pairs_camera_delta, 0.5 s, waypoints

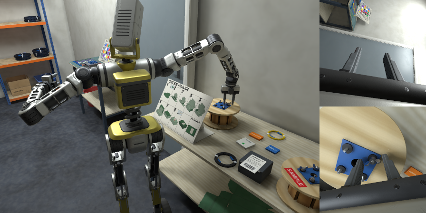R 462 -28 1512, 2 89 45, 99 4 -12, 43. L -673 -180 1466, 7 -45 89, -2 -89 -45, 50. Base. Camera 1620, -2 -89 -46

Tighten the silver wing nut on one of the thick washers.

R: position x=+0 y=+1 z=+1 rotation rx=-0.9 ry=-34.5 rz=-17.7 | L: position x=+0 y=+0 z=+0 | base forward=+0 left=+0 turn_left=+0.0
